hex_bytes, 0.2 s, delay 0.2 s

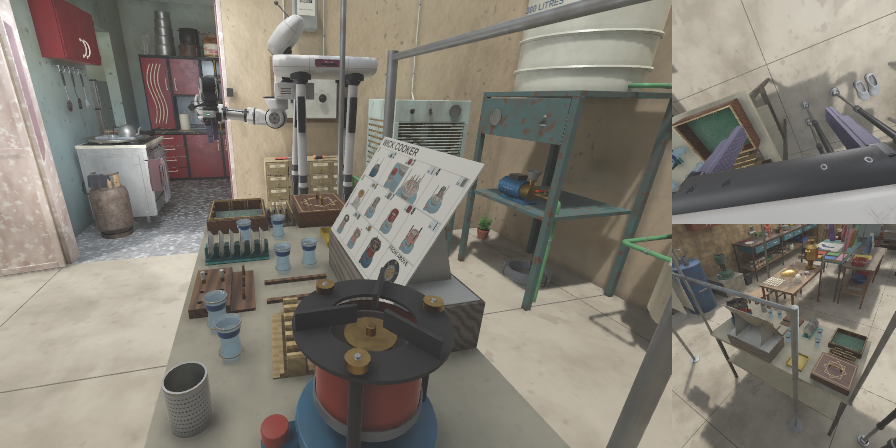R -549 179 1552, 0 100 0, -13 0 99, 110. Base. Camera 471, 1 35 94, 100 -2 0

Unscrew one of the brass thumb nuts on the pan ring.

800800800800800800000AFC8488BD
